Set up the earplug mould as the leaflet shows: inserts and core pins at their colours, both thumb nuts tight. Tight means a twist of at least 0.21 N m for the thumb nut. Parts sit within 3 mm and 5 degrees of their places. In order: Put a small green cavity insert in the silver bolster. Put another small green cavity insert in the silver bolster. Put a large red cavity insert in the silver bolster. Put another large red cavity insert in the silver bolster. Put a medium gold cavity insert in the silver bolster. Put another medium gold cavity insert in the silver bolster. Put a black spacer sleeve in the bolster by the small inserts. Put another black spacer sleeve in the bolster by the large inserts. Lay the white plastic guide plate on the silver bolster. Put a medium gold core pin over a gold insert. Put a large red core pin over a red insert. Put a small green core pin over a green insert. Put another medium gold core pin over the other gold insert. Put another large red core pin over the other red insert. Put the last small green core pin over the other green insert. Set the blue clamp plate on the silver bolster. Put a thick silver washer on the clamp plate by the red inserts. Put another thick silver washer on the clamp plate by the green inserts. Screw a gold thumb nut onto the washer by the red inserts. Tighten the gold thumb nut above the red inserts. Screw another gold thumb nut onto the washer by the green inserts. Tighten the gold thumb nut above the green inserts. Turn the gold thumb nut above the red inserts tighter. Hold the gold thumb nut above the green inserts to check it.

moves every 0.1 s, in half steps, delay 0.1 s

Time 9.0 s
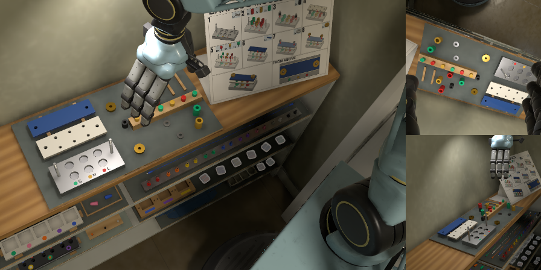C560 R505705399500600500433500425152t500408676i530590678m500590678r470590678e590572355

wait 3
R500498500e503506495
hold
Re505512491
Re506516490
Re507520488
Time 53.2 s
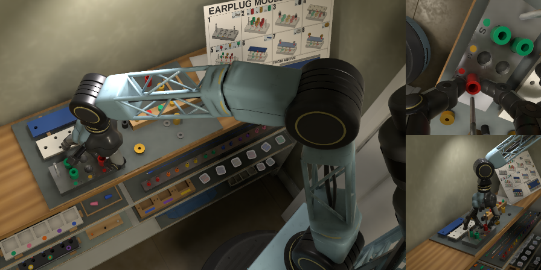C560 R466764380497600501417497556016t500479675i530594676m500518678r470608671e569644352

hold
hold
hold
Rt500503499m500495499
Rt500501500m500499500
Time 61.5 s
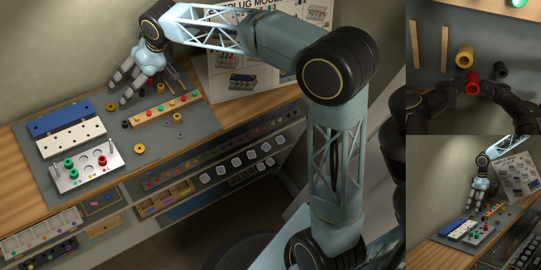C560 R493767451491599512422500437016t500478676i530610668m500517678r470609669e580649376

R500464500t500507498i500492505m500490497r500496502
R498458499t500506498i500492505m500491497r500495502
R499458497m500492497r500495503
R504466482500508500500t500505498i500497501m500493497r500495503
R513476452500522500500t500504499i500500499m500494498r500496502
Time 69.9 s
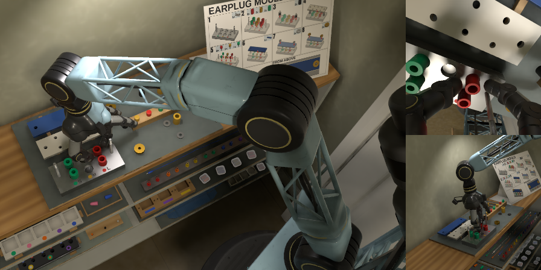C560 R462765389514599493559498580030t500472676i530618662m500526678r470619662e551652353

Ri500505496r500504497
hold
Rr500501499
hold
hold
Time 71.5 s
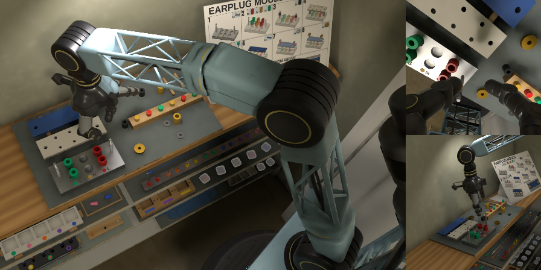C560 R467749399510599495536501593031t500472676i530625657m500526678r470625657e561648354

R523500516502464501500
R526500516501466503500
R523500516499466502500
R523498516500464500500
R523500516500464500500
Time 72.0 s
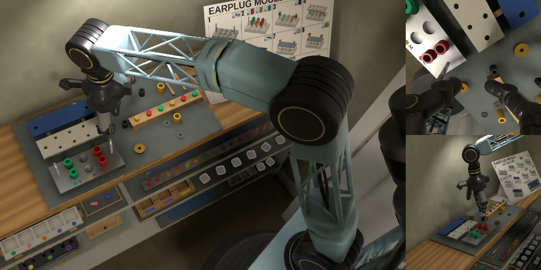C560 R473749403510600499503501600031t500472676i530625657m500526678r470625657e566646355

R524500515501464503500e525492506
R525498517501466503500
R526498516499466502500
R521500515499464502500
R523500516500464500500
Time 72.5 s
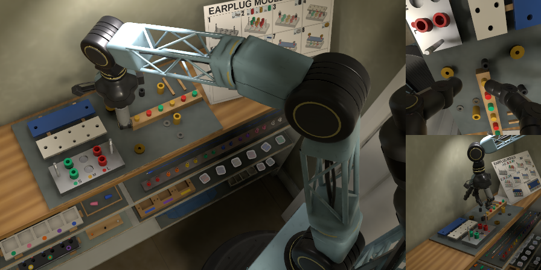C560 R479749407508600501469501595031t500472676i530625657m500526678r470625657e572644355

R526498516502464501500
R523500516501466503500
R523500516499466502500
R522500518499464502500
R520500517499464502500
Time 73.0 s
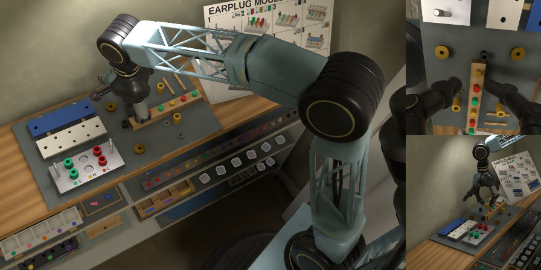C560 R486750412506600504439501579031t500472676i530625657m500526678r470625657e577642355

R519502519500466500500
R515504521498466499500
R514502520497464501500
R514502520497464501500
R515502521497464501500
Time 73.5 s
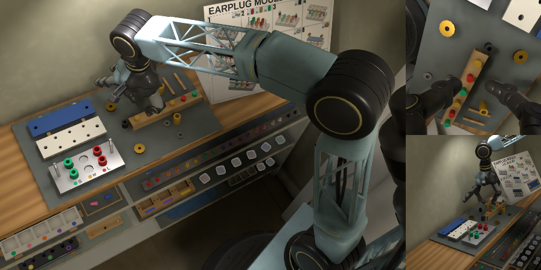C560 R490750417504600504416501555031t500472676i530625657m500526678r470625657e580642356

R514504520497466501500
R514504520499466502500
R514502520499464502500
R515502521497464501500
R515502521497466501500
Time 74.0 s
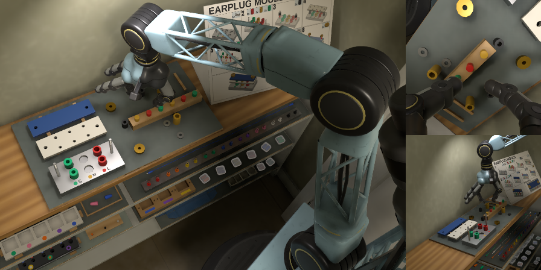C560 R494751422501600503403501523031t500472676i530625657m500526678r470625657e582642359

R514502520497466501500
R514502520497464501500
R514504520498464499500
R515502521500466500500
R515502518499466502500
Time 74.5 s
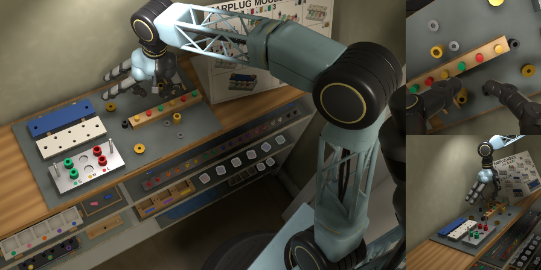C560 R498752428501600501401501490031t500472676i530625657m500526678r470625657e584642362

R514504523497466501500
R512514542498466499500
R511526563500470500500
R509534569500472500500
R507532561500476500500
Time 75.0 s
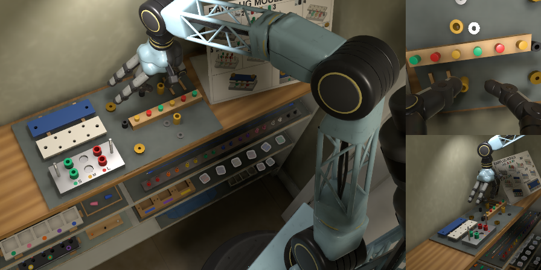C560 R501756439500600500408500460031t500472676i530625657m500526678r470625657e583646371

R504528535500486500500
R502520513
R500510500
hold
hold
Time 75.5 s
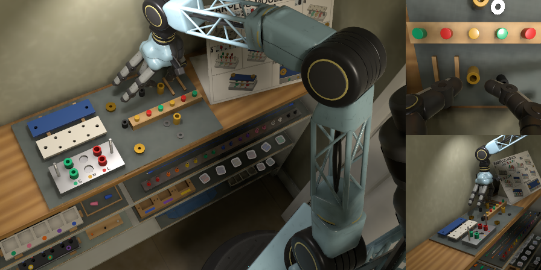C560 R502761446500600499412500452031t500472676i530625657m500526678r470625657e582648376

hold
R501506498
R503516499
R500524500
R500528500
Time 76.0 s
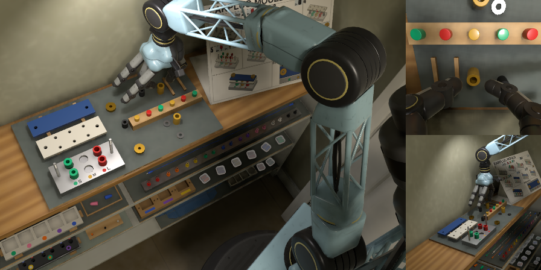C560 R502763446500600499412500452031t500472676i530625657m500526678r470625657e581648376

R500524500
R501518498
hold
R500502500
hold
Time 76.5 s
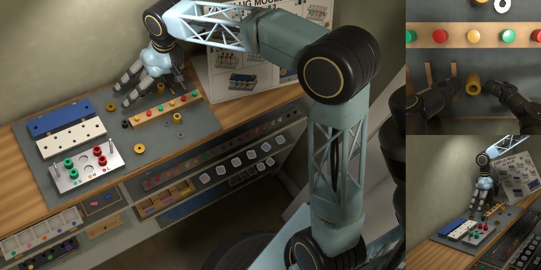C560 R502768445500600499412500452031t500472676i530625657m500526678r470625657e581649377

hold
Rt500502500m500499500
Rt500505500m500496500
hold
Rt500505500m500496500
Rt500504500m500496500
Rm500496500
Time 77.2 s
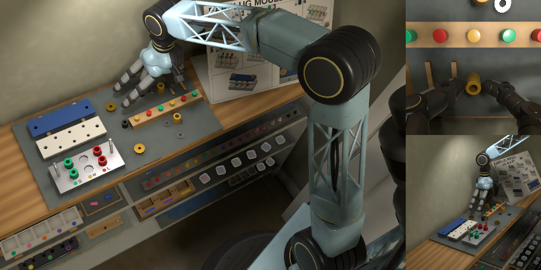C560 R502768445500600499412500452021t500477676i530625657m500522678r470625657e581649377

Rt500505498i500499501m500493498r500498501
Rt500511496i500495504m500484494r500495504
Rt500515494i500491507m500479491r500493506
Rt500513495i500492507m500481492r500492506
Rt500512496i500492506m500482493r500492506
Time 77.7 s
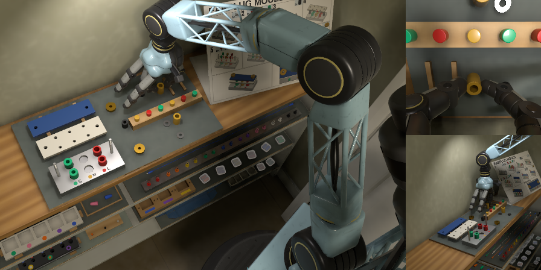C560 R502768445500600499412500452015t500480675i530617663m500519677r470618662e581649377

R500490500t500511496i500492506m500483493r500492506
R500480500t500510497i500492506m500484494r500492505
R500470500i500492505r500492505
R500464500m500485495r500492505
R501460498t500509497i500497502r500492505
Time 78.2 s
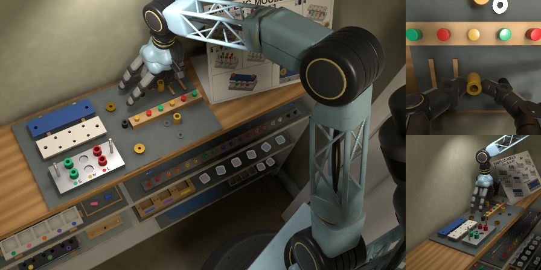C560 R502762445500600500412500452016t500480675i530606671m500519677r470606670e582648376

R499460497500502500500i500496502m500486495r500492505
R491470480500512500500t500507497i500496502m500487495r500493504
R483478463500526500500t500507498i500498501m500488496
R477482453500532500500t500506498i500497501m500489496
R475482449500534500500i500497501m500490496
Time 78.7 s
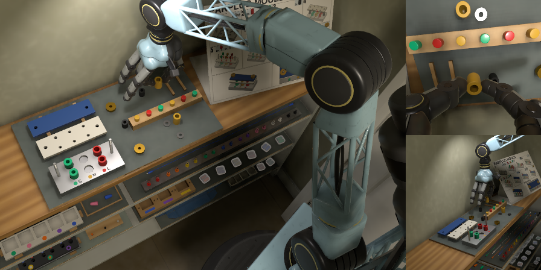C560 R499755439500600500406500467016t500480675i530602673m500519678r470597676e582645369

R475484449500534500500
R476482448498534499500t500506498i500496502m500490497
R475484449498536499500i500496502
R475484449500536500500
R473488453500534500500
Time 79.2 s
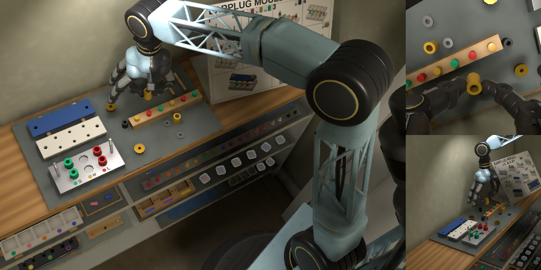C560 R492750425500600500400500500016t500480675i530596676m500520678r470597676e581643362

R469490460499534502500
R465494465499534502500t500505498i500499500m500491497
R467496466499534502500
R466498467500534500500
R463498468502534501500m500492497
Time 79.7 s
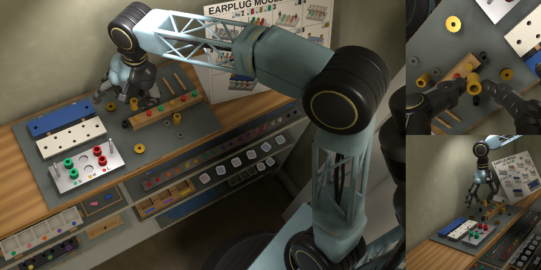C560 R483749415500600500405500532017t500480675i530594676m500520678r470597676e577643358

R464498466501534503500
R467496466501534503500
R466496467501534503500
R464496466499534502500m500490496
R466496467499536502500
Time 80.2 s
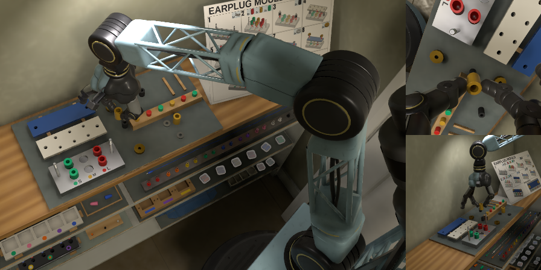C560 R473748406498600501420498560017t500480675i530594676m500520678r470597676e573643356

R464498466502534501500
R460500459502522501500t500507498e482506498
R453502455500512500500m500489496
R450504451500506500500t500508497m500488496
R449508445
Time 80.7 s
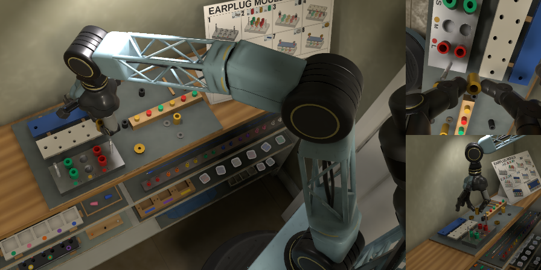C560 R462748395498600502434498575016t500480676i530594676m500519677r470597676e567645355

R453510447
R461516453
R477528460
R494538468
R502542482
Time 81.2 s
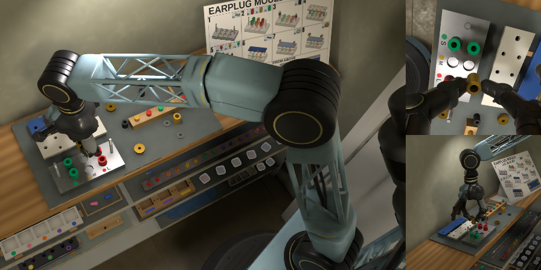C560 R454754383498600502434497575016t500480675i530594676m500519677r470597676e561648354

R501538494
R500530500
R502520501
R500508500
hold
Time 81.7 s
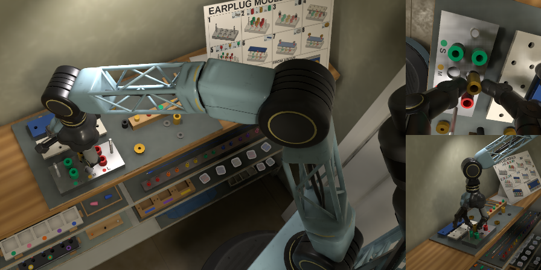C560 R454761382498600502433497575016t500480675i530594676m500519677r470597676e559649354

hold
R501500498
R502502497
R501504498
R501504498
R500504500
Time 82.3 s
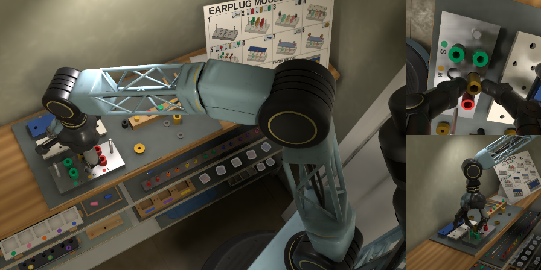C560 R454762382498600502433497575016t500480675i530594676m500519677r470597676e559649354

R500504500
R502506501
R503508499
R500506500
R500506500
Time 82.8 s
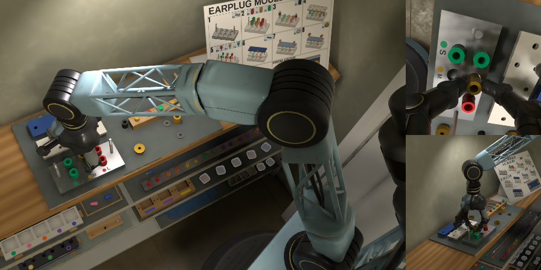C560 R454764382498600502433497575016t500480675i530594676m500519677r470597676e558649354

R500504500
R500504500
hold
hold
hold
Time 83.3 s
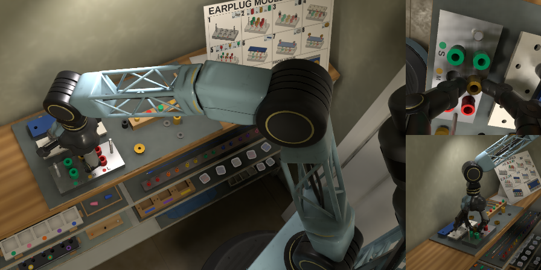C560 R454765382498600502433497575016t500480675i530594676m500519677r470597676e558649355

R500500500t500503499m500494498
R500502500t500501500m500499500
Rt500499500m500501500
hold
Rt500499500m500501500
Rt500499500
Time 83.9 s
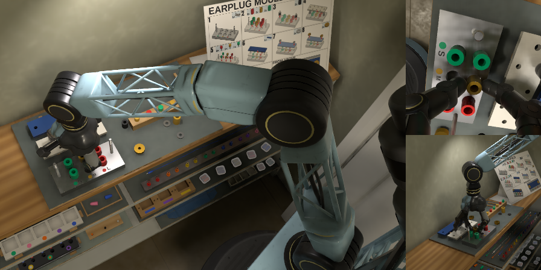C560 R454765382498600502433497575020t500478676i530594676m500521678r470597676e558649355

Rt500495500m500504500
hold
Ri500506497m500503500r500505497
Ri500516491r500515491
Rt500498500i500517491r500520487
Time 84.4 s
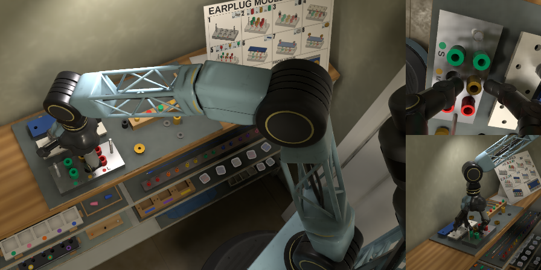C560 R454765382498600502433497575028t500474676i530600674m500525678r470602673e558649355

Ri500516490
Ri500514491r500514490
Ri500513490r500509493
Rr500506495
Rr500503497
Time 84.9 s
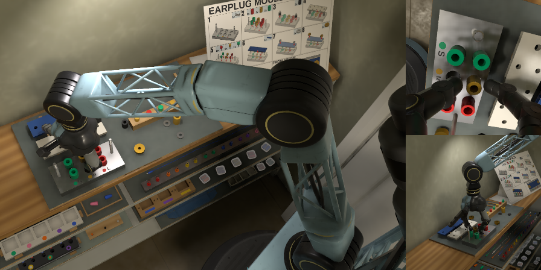C560 R454765382498600502433497575029t500472676i530621660m500525678r470623659e558649355

Ri500504496
R500494500t500499500m500502500
R502484501
R502474501i500503497
R500464500
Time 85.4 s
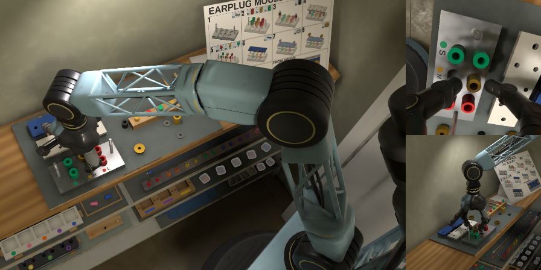C560 R454762382498600502433497575032t500472676i530621660m500527678r470624657e559648354

R503454507
R509448520498496499500i500503497
R515446533497492498500
R517446541496488495500
R524456541498482496500i500503497
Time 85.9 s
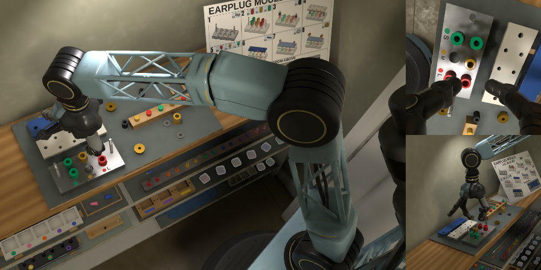C560 R457748388499600500429499571032t500471676i530619662m500527678r470624657e563647355

R536478536498474499500
R546494533500468500500i500503497
R548500532500466500500i500503497
R549502530501464498500i500503497
R549500530501464498500
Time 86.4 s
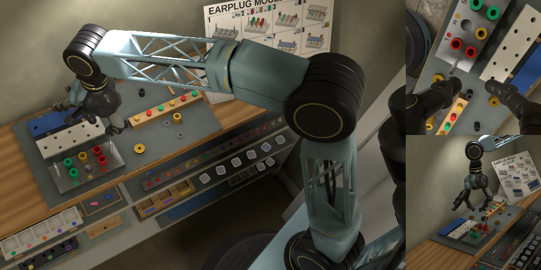C560 R468746397500600500412500547032t500471676i530616664m500527678r470624657e571644355

R549500530500466500500i500505496
R549498530500466500500
R550502526500466500500
R544506520500466500500i500505496
R542506519501466498500i500505496
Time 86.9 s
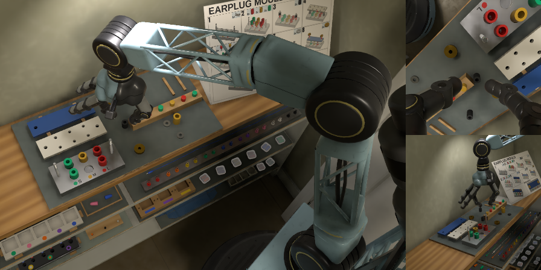C560 R481746404499600500401499516032t500471676i530621660m500527678r470624657e580641354

R541508518499466497500
R541508518498464499500
R544508520500466500500i500502498
R544508520500466500500
R542510519501466498500
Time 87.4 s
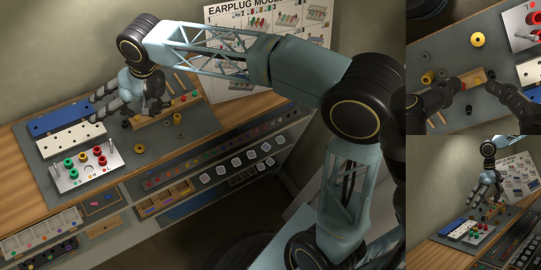C560 R493748409500600499401499483032t500471676i530623659m500527678r470624657e585639353

R542508519501466498500
R542508519500466500500
R542508519500466500500
R542510519500466500500
R543512517501466498500
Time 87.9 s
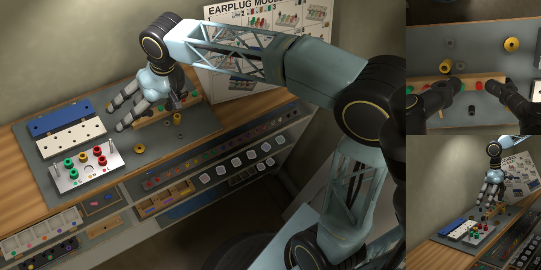C560 R504751414500600499412499452032t500471676i530623659m500527678r470624657e590638351

R544516520501466498500
R543526522500470500500
R540536522500474500500
R530538516500484500500
R512530507500494500500
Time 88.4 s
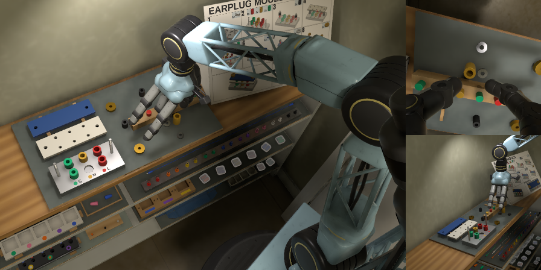C560 R515759420500600499427500431032t500471676i530623659m500527678r470624657e593638352

R503516502
R500506500
hold
hold
hold
R501506503496498495500
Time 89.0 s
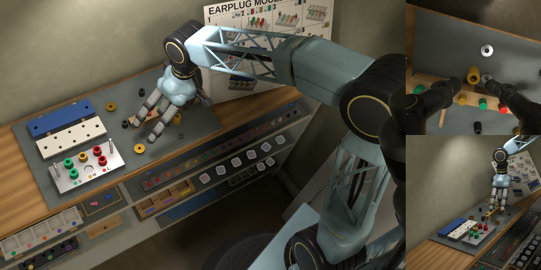C560 R515761420500600500427500431032t500471676i530623659m500527678r470624657e593638353

R499516502492496490500
R498526503487494487500
R497528501484494483500e473524563
R496524502485496486500
R498520503490496489500
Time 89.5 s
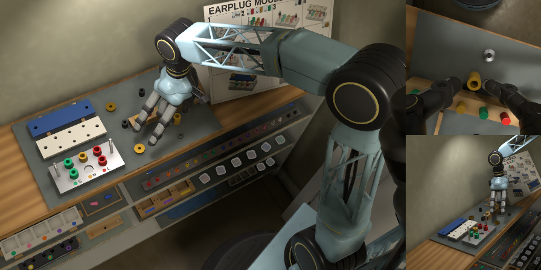C560 R515766420511599490430500428032t500471676i530623659m500527678r470624657e587643365

hold
hold
hold
R500500500
Rt500502500i500502498m500498500
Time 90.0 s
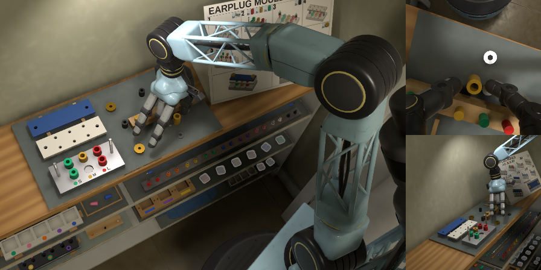C560 R515768420514598487431500427032t500472676i530623659m500527678r470624657e585644367

Rt500505500m500495500
hold
Rt500505500m500495500
Rt500501500m500499500
Rt500505498i500501499m500492497r500498502
Rt500501500i500503497m500499500r500501500
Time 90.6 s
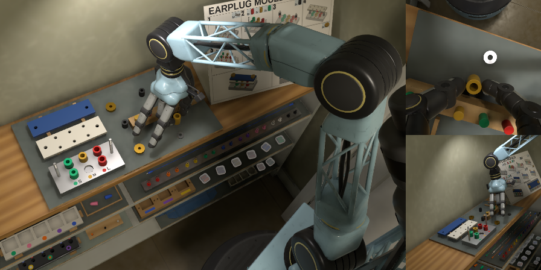C560 R515768420514598487431500427022t500477676i530622659m500522678r470624657e585644367

Rt500502499m500497499
Rt500509497i500500499m500487496r500495504
Rt500515494i500496503m500476490r500493506
Rt500517494i500493505m500474489r500491507
Ri500494505m500476490r500494505
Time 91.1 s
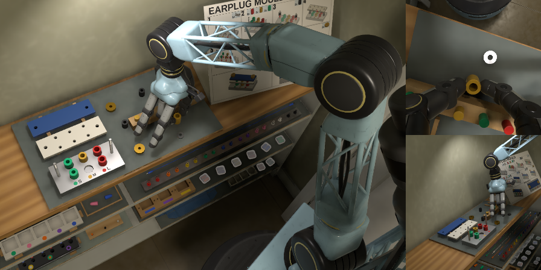C560 R515768420514598487431500427016t500479675i530616665m500518677r470616664e585644367

R500498500t500515495i500496503m500479491r500495503
R500490500t500513496i500498501m500480492r500498502
R500480500t500511496i500498501m500482493r500498501
R500470500t500510496i500498501m500483493r500494504
R500462500t500509497i500496503m500485494
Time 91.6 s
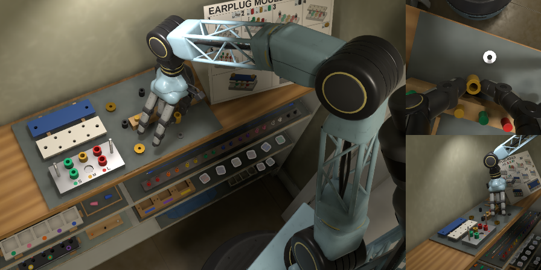C560 R515765420514598487431500427016t500479675i530608670m500518677r470609669e586643366

R500460500498500499500i500495503m500486495
R497462498498502499500t500508497i500496502m500487495
R483466485500514500500i500500499m500488495
R468468471502526501500t500507497i500499500
R459470463503534502500i500496502m500489496
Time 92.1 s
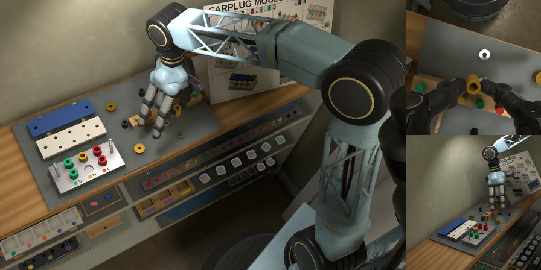C560 R513755418513598486427500432016t500479675i530604672m500519677r470604673e587642361

R458472462503536502500i500493503m500488496
R458472462503534502500t500508497m500487495
R458472462502534501500t500509497i500495502m500486494
R458472462501536503500i500497502m500485494
R459474460502536504500
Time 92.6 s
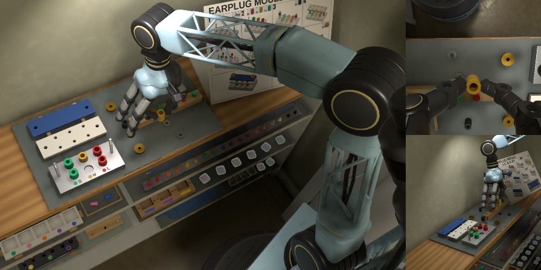C560 R501747408507599486409501460016t500479675i530597675m500518677r470604673e586640356

R457480459502534501500t500510497i500498501
R452486459499534502500
R450492460497534501500
R452490459497536501500
R451490458497536501500
